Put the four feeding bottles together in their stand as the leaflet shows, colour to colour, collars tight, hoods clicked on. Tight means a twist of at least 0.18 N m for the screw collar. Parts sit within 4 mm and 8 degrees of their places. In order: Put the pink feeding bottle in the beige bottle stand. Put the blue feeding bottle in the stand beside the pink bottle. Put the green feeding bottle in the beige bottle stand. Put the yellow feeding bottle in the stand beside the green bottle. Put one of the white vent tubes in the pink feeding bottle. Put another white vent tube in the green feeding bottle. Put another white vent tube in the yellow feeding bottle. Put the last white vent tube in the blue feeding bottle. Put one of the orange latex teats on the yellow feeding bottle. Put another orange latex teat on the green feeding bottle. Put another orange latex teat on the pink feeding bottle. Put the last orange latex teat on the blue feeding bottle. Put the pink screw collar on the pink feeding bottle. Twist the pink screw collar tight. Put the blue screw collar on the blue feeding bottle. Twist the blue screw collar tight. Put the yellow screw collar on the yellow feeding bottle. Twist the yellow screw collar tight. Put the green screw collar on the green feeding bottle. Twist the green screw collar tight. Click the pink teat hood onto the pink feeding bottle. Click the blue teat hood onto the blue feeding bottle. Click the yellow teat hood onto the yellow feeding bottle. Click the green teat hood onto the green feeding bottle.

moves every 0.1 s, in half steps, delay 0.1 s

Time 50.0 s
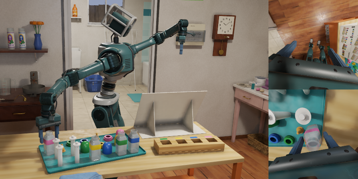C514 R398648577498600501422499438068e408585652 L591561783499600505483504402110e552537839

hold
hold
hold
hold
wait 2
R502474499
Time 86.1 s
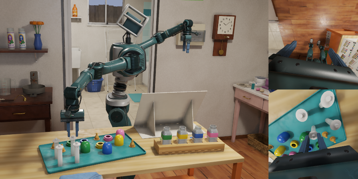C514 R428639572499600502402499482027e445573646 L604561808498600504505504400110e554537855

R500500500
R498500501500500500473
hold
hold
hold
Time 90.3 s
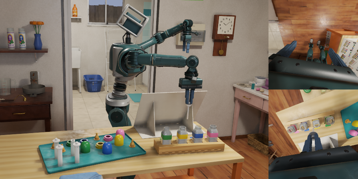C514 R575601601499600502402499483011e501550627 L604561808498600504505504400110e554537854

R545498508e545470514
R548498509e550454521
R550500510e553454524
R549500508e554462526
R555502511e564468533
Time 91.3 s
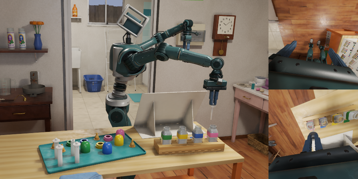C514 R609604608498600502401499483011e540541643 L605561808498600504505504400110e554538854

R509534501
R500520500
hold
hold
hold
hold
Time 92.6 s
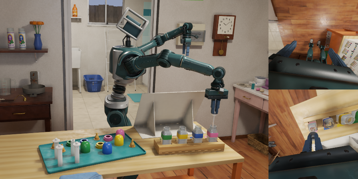C514 R611616608499600502401499483011e544552644 L604568808498600504505504400110e554544855

R500524500e498530501 L500524500e499528496
hold
hold
hold
hold
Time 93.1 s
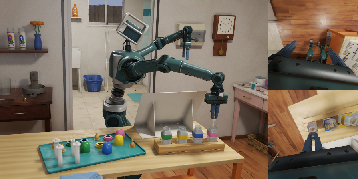C514 R611622608499600502401499483011e544558644 L604574808498600504505504400110e554550854

hold
R502510499
R504520499
R504530499
R501536497
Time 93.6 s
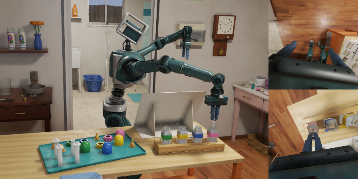C514 R612625608499600502401499483011e545559645 L604574808498600504505504400110e554550854

R499532498
R500524500
R500518500
R500512500
R500506500
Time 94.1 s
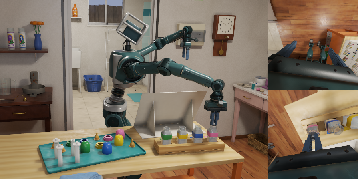C514 R612632608499600502401499483011e546563644 L604574808498600504505504400110e554550854

hold
hold
R500502500500500500516
hold
hold
hold
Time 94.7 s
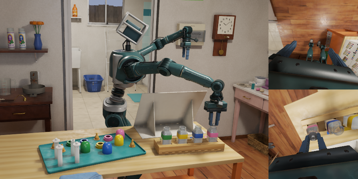C514 R612632608499600502401499483027e546563644 L604574808498600504505504400110e554550854

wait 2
R500496500 L500496500
R500484500e500482500 L500482500e500482500
R500466500e500464500 L500466500e500464500
R500454500e500456500 L500454500e500456500
R500450500e498454501 L500450500e501456497
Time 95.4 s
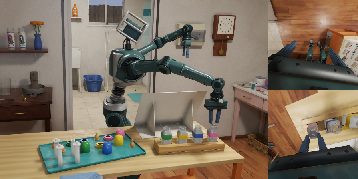C514 R612628608499600502401499483027e546559644 L604569808498600504505504400110e554546854

R500454500e498456501 L500454500e499456498
R500464500e500462500 L500464500e499462503
R500478500e502472499 L500480500e499474504
hold
R500502500
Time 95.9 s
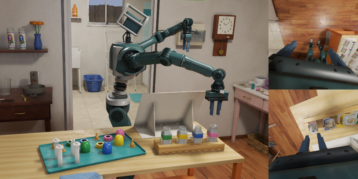C514 R612617608499600502401499483027e546548644 L604559808498600504505504400110e554535854

hold
hold
hold
R478498491
R450500479
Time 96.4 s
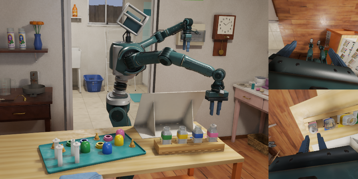C514 R611617607499600502401499483027e546548644 L604559808498600504505504400110e554535854

R419500467500498500500
R402502462
R411504470e402508452
R431504478
R437504478
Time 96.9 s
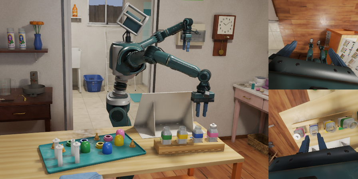C514 R590618599500600502402500482027e524545633 L604559808498600504505504400110e554535854

R440502479
R442502480500498500500e442518484
R447502482e456494494
R449500482e466472501
R447498481e475458507
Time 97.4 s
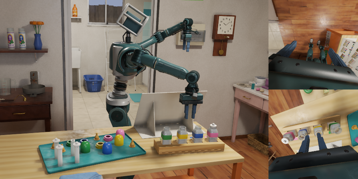C514 R574619594500600502402500481027e507549628 L604559808498600504505504400110e554535854

R432500475501498502500e472450512
R406500463
R389500454
R380502455500498500500
R378502454
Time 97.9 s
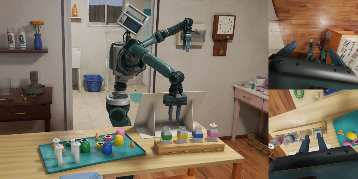C514 R550619585500600502402500480027e497536630 L604559808498600504505504400110e554535854

R378502454499498503500
R377502452499498503500
R377502452501498502500
R380504453501498502500
R380506453
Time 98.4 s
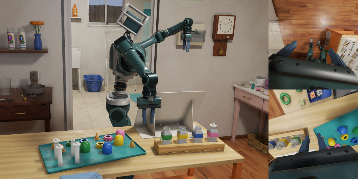C514 R516620572499600502402500478027e484533633 L604559808498600504505504400110e554535854

R382506454500498500500
R382508454
R387512457499498503500
R403518464
R428522475
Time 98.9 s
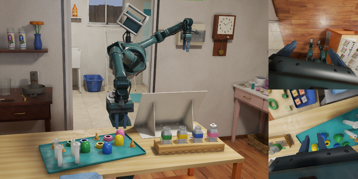C514 R484622560499600502403500476027e475541632 L604559808498600504505504400110e554535854

R454522484
R476520492
R490510497
hold
hold
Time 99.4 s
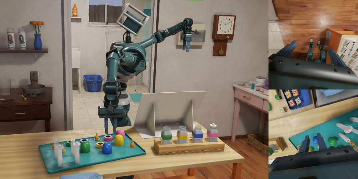C514 R475627557499600502403499476027e474549631 L604559808498600504505504400110e554535854

hold
Re487510500
Re474520505
Re470524506
Re472526505
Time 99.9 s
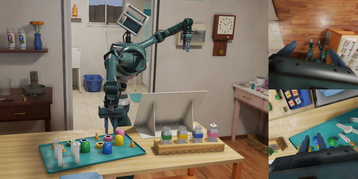C514 R475627557499600502403499476027e471551631 L604559808498600504505504400110e554535854

Re474530505
Re475534507 L500500500
Re480534505
Re489538504
Re486540503
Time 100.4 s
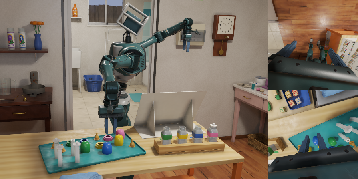C514 R475627557499600502403499476027e464559633 L604559808498600504505504400110e554535854

Re489552504 Le500498500
Re495548504
R497502499e501544502
Re505542502
Re509542501
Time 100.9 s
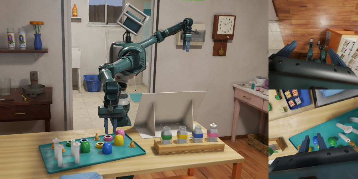C514 R475627557499600502403499476027e462571634 L604559808498600504505504400110e554535854

Re513540500
R500500500e517540500
Re521536499
Re523532498
hold
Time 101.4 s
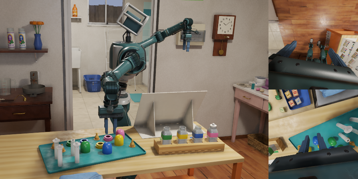C514 R475627557499600502403499476027e466582634 L604559808498600504505504400110e554535854

hold
hold
B495499499
B485496496
B470493493
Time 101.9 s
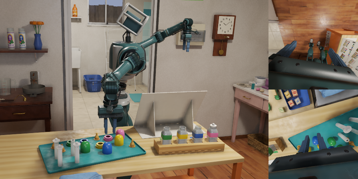C514 R474626557498600502403499477027e467584634 L604559808498600504505504400110e553535854

B457489490
B449487488
B445486487
B445487488
B450488489
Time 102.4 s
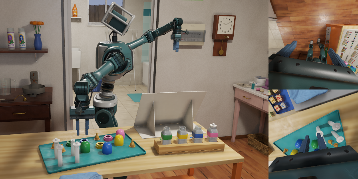C514 R439627550499600502402499481027e439584628 L579559795498600504500504400110e534535845

B459490490
B471493493
B486496496
hold
hold
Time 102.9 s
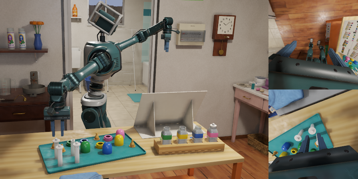C514 R416627547499600502401499483027e415584624 L563558787499600504498504400110e517535837

hold
hold
hold
hold
hold
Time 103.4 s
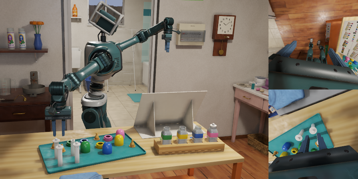C514 R417627547499600502401499483027e416584624 L564559788499600504498504400110e518535837

hold
R500502500
R500518500
R502534499
R500546500
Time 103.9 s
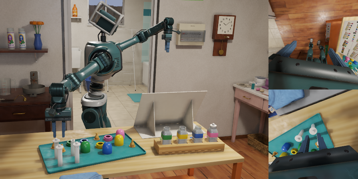C514 R418629547499600502401499483027e416585624 L564559788499600504498504400110e517535837

R501550502
R501542502
R501528502
R500514500
R500504500
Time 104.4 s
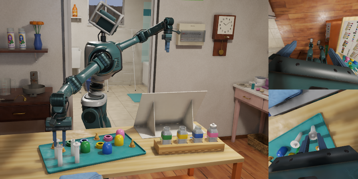C514 R418640547499600502401499483027e417589625 L564559788499600504498504400110e517535837

hold
R500500500500500500473
hold
hold
hold
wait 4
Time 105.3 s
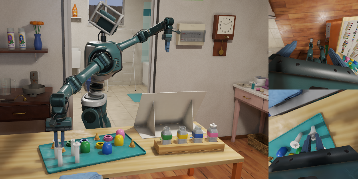C514 R418640547499600502401499483012e417589625 L564559788499600504498504400110e517535837

hold
hold
R500476500
R497446499
R497418497e495470493
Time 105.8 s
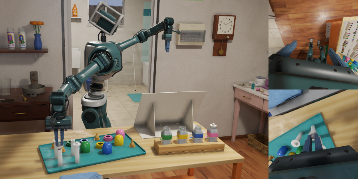C514 R418636547499600502401499483011e416588625 L564559788499600504498504400110e517535837

R499400498e499462490
R500406500e499460490
R503422503502500499500
R529440511e492478501
R559456522500500500500e481488507
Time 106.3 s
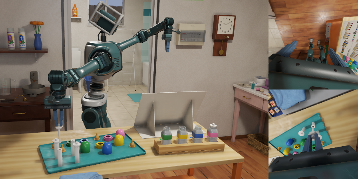C514 R418613547500600502401500483011e415578622 L564559788499600504498504400110e517535837

R587468535e475490513
R609476546e476478510
R617484550e484466503
R617488550e495454498
R623490548e509448490
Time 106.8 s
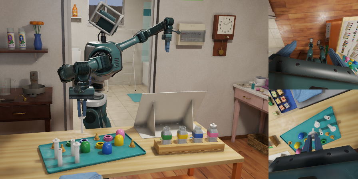C514 R445605558498600501401499483011e410573625 L564559788499600504498504400110e517535837

R625494547e528462482
R623494548e543484477
R622492546e552496473
R618490546e561498474
R618488546e567498474
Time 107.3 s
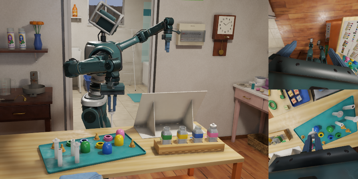C514 R479603571499600502401499483011e418565620 L564559788499600504498504400110e517535837

R618490548e574494476
R619494549e582496480
R621492549e590496483
R620490547e595496488
R620492545e602496496
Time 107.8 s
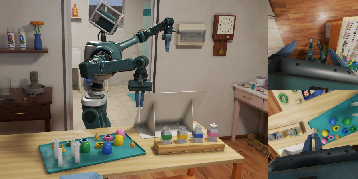C514 R512600584499600502401499483011e440564613 L564559788499600504498504400110e517535838

R620496545
R613504543
R601512541
R576522530
R548530517
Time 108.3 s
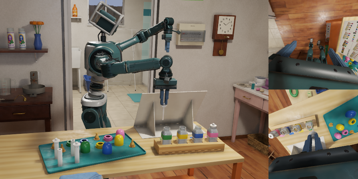C514 R543601596499600502401499483011e467562615 L564559788499600504498504400110e517535837

R521538505
R504538501
R500524500
hold
hold
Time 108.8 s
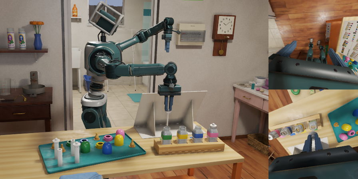C514 R547609597499600502401500483011e472564616 L564559788499600504498504400110e517535837

hold
R499508496
R499520496
R497536499
R498548501
R498556501
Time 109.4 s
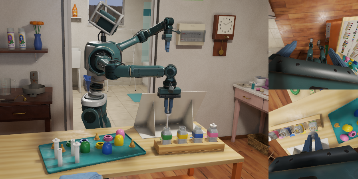C514 R547614596499600502401500483011e472565616 L564559788499600504498504400110e517535837

R500556500
R499550498
R499542498
R500534500
R500526500
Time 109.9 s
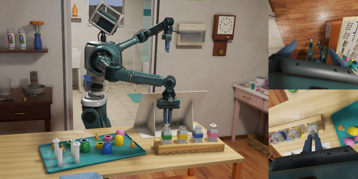C514 R546628596499600502401500483011e472568616 L564559788499600504498504400110e517535837

R500518500
R500512500
R500506500
hold
hold
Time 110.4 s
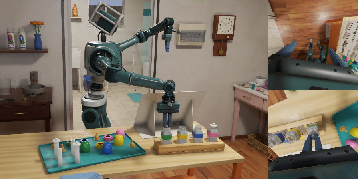C514 R547632596499600502401500483011e473569616 L564559788499600504498504400110e517535837

R500502500500500500516
hold
hold
hold
R500496500
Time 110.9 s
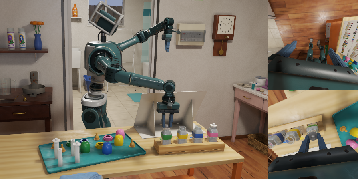C514 R547632596499600502401500483027e473569616 L564559788499600504498504400110e517535837

R500476500
R497448499
R488416496
R471396491
R443400484
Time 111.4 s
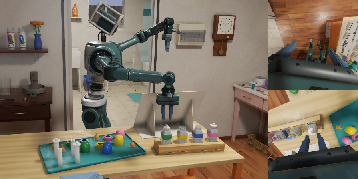C514 R545618596500600502401500483027e470567615 L564559788499600504498504400110e517535837

R418416478
R398442474
R384466471
R373484470e390502500
R369494472e389508511 Le500502500
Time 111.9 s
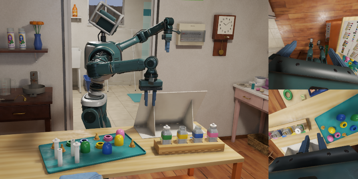C514 R519601589500600501401500483027e449563613 L564559788499600504498504400110e517535837

R370498469e394508518
R374502466e403506525
R374502468e407494531
R377498471e411474537 Le500496500
R375498470e419468541
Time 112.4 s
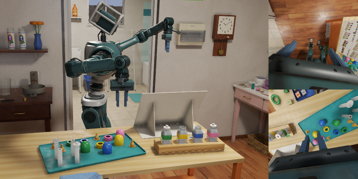C514 R483601581500600502401500483027e420564619 L564559788499600504498504400110e517535837

R376498467
R376498467
R374502468e446500540
R373504470e454504537
R374506472e459506535
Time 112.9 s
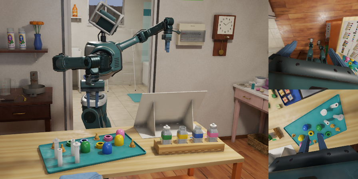C514 R448601572500600502401500483027e401560631 L564559788499600504498504400110e517535837

R376520473e466508531
R380540472e475512526
R391562473e483522517
R408576473e494532506
R438582481
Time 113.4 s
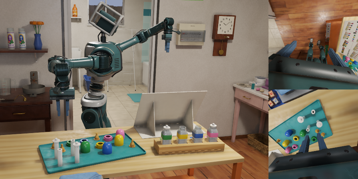C514 R414614564500600502401500483027e392565639 L564558788499600504497504400110e517534837

R464584489
R488566496
R498548501
R501524502
R500508500
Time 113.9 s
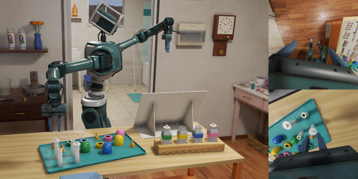C514 R409629563499600502401500483027e392571639 L564559788499600504498504400110e517535837

hold
hold
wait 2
R503522503
R506542504
R505546502e504528501
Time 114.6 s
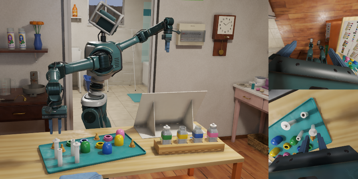C514 R409633564499600502401500483027e392572639 L564559788499600504498504400110e517535837

R502538499
R500524500
hold
hold
R500498500500502500473
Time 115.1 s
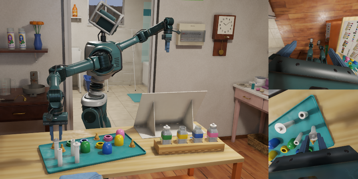C514 R410640564499600502401500483027e393577639 L564559788499600504498504400110e517534838

hold
hold
hold
hold
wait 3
R500476500
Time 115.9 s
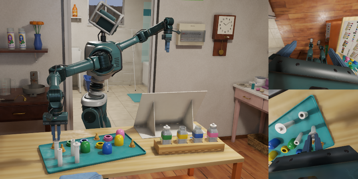C514 R410640564499600502401500484011e393577639 L564559788499600504498504400110e517535838

R499448498
R500418500
R501398502e494456500
R501406502e497464499
R505424502
